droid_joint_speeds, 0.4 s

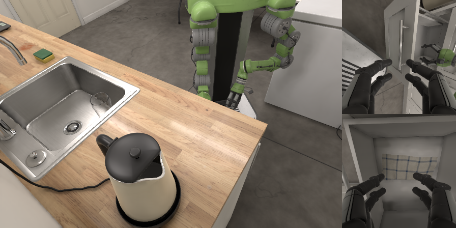R joints 10 -25 50 72 140 119 85, 413 -257 392, 0 0 -100, 71 71 0, 61, tips 18 -39 147, 18 39 147, -18 39 147, -18 -40 147. L joints -72 -49 26 130 137 91 0, 226 -42 508, 40 -40 -82, 58 -58 57, 30, tips 18 23 147, 18 -23 146, -18 -23 146, -18 23 147. Torso joints 349. Camera 1114 -477 1511, -67 4 -74, 15 98 -9

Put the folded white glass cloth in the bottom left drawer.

[-0.19, -0.08, 0.56, -0.02, -0.52, 0.79, -0.33, 0.51, 0.000, 0.000, 0.000, 0.000, 0.000, 0.000, 0.000, 0.000, 0.000, 0.000, 0.000, 0.000, 0.00, 0.00, 0.00, 0.00, 0.00, 0.00, 0.00, 0.76, 0.000, 0.000, 0.000, 0.000, 0.000, 0.000, 0.000, 0.000, 0.000, 0.000, 0.000, 0.000, 0.000]
